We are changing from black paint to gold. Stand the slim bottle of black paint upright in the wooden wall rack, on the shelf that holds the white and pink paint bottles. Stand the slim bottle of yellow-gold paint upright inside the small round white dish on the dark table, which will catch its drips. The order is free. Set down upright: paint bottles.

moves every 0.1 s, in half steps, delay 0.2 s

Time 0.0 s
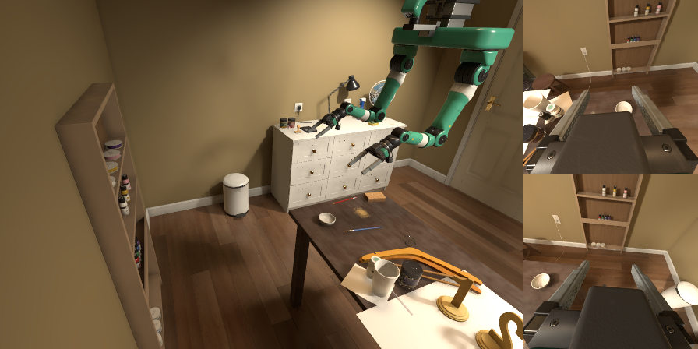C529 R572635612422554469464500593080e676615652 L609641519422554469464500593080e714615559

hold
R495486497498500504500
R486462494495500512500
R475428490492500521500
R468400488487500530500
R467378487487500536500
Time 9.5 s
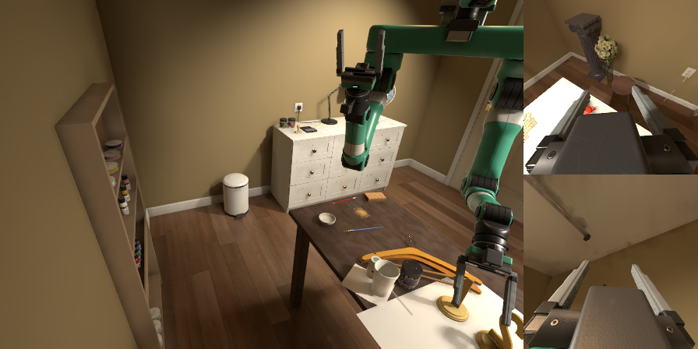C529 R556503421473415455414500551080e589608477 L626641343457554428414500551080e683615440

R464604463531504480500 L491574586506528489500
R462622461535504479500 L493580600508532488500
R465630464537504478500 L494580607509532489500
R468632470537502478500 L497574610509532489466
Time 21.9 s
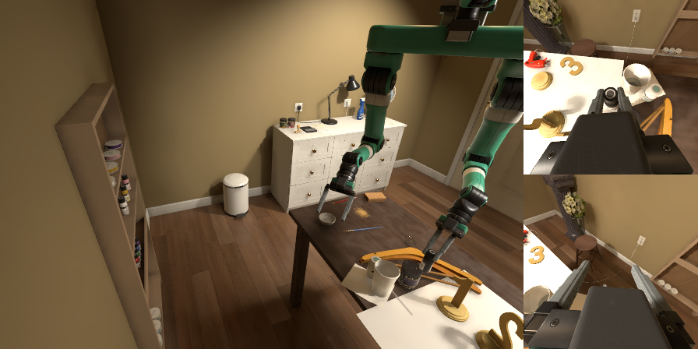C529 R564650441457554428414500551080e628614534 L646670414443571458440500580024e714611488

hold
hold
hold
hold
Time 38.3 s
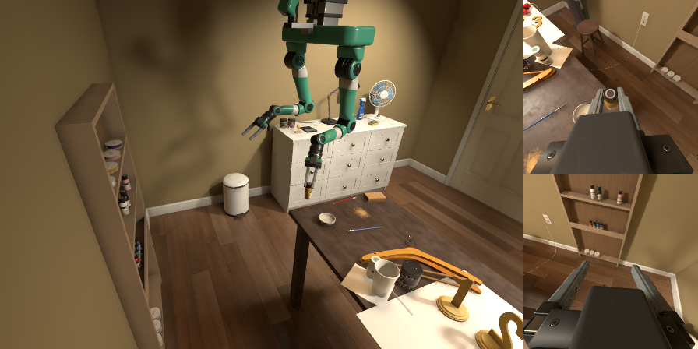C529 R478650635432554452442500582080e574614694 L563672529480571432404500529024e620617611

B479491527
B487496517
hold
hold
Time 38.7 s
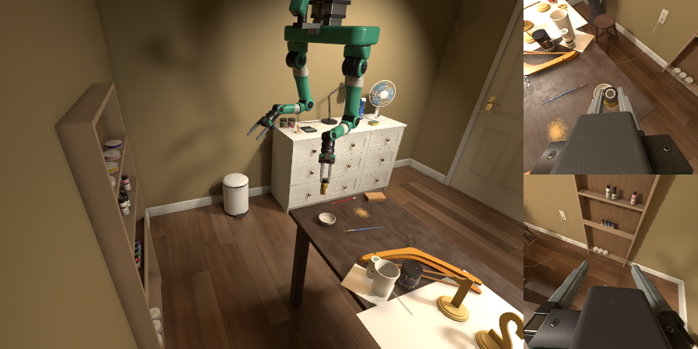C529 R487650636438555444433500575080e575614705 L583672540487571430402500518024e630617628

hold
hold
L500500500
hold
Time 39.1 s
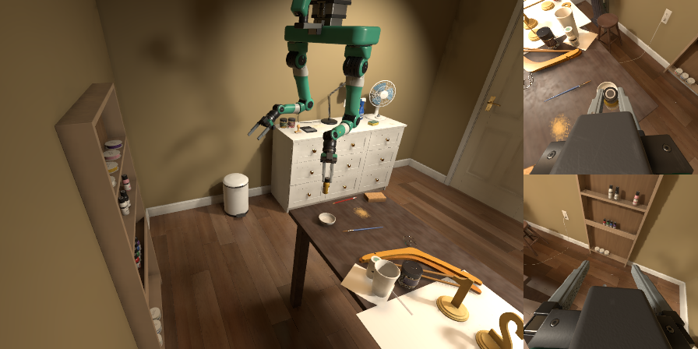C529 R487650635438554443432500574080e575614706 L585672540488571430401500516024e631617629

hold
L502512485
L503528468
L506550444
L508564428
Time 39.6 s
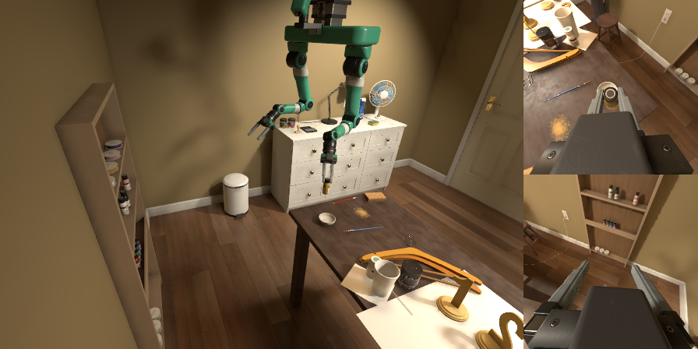C529 R488650635438554443432500574080e575614706 L585673539488571430401500516024e631617629

L509576423
L510580427
L509582447
L506580468
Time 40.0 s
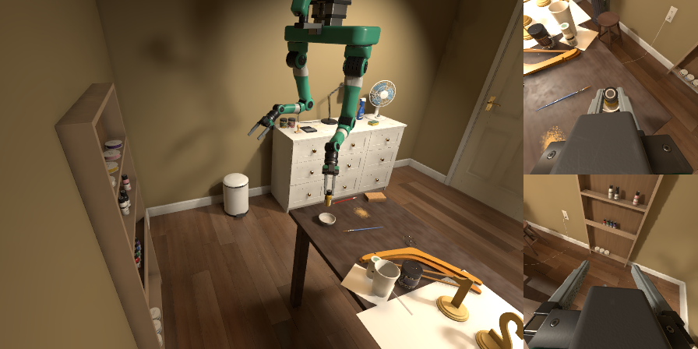C529 R488650635438554443432500574080e575614706 L586685527488570430401500516024e623619621

L502570487
L499556496
L500542500
L499530501
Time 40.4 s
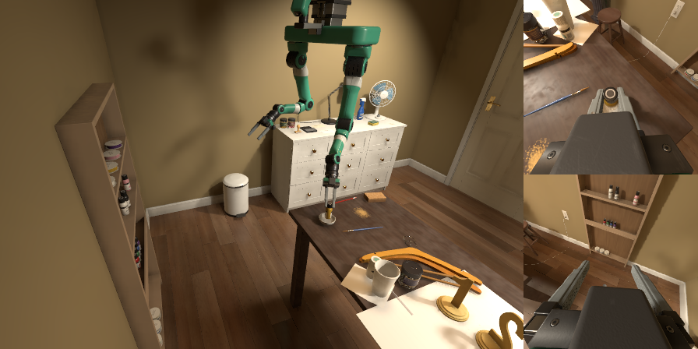C529 R488650635438554443432500574080e575614706 L587698521488570430401500516024e616619610

L499518501
L499508501500500500522
hold
hold
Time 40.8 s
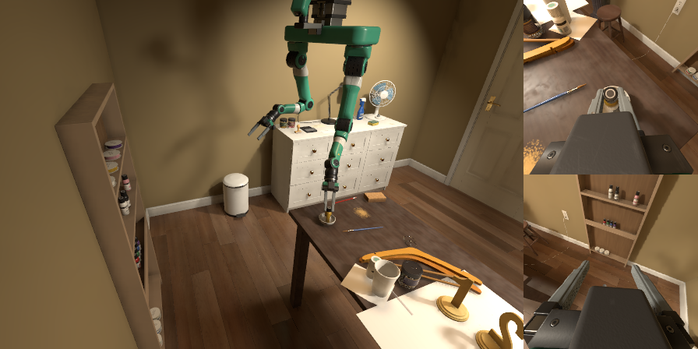C529 R488650635438554443432500574080e575614706 L587703521488570430401500516024e614618605

hold
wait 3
L502488509
L504474523
L508456539
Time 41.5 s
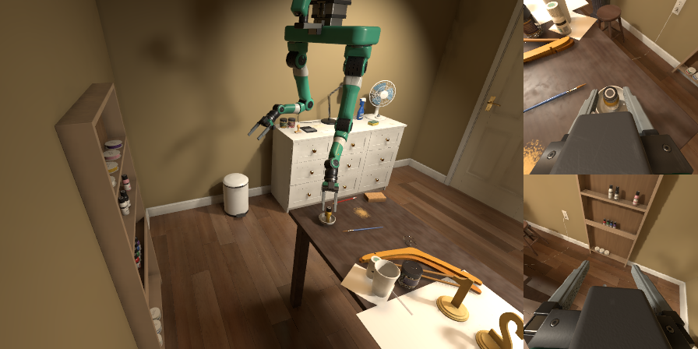C529 R487650635438554443432500574080e575614706 L587703521488570430401500516046e614618605

L509444551
L508436554
L508436554501500499500
L507446544
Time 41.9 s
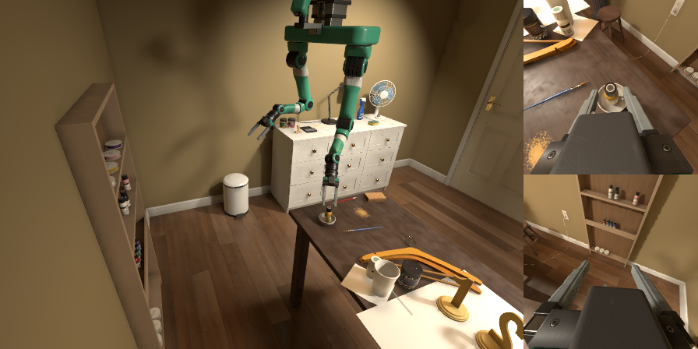C529 R487650635438554443432500574080e575614706 L588697526488571430401500516046e619619615

L507462532500500500500
L503480516
hold
L500498500
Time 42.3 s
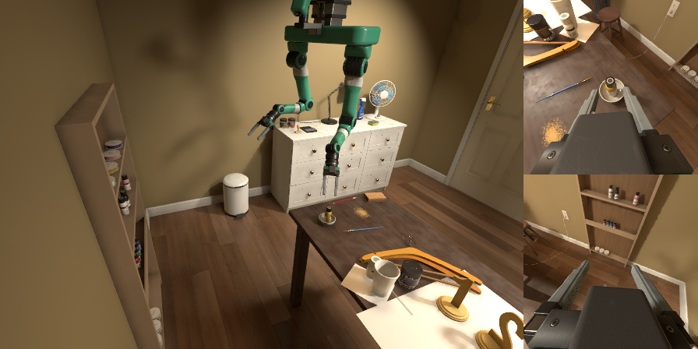C529 R487650635438554443432500574080e575614706 L589688534489571431401500516046e626618625

hold
hold
hold
hold
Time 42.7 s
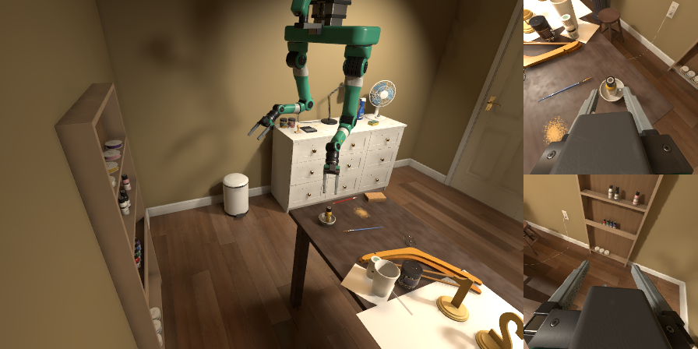C529 R487650635438554443432500574080e575614706 L590686536489571430401500516046e626618626

hold
hold
hold
hold
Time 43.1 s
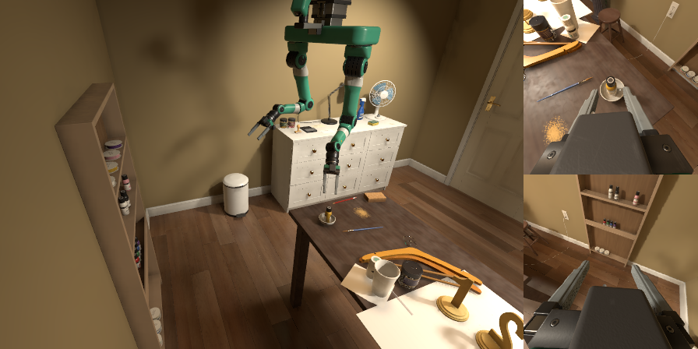C529 R488650635438554443432500574080e575614706 L590686536489571430401500516046e626618626

hold
hold
hold
hold
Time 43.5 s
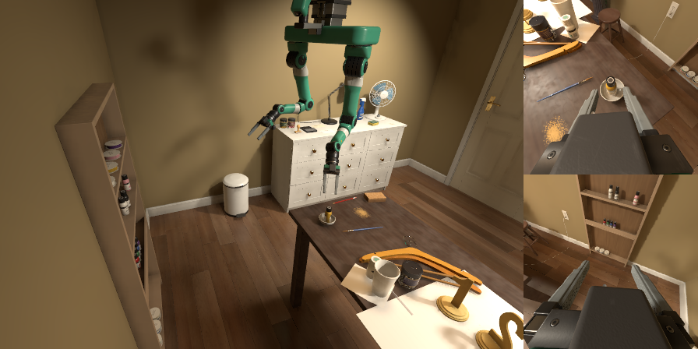C529 R488650635438554443432500574080e575614706 L590686536489571430401500516046e626618626

done
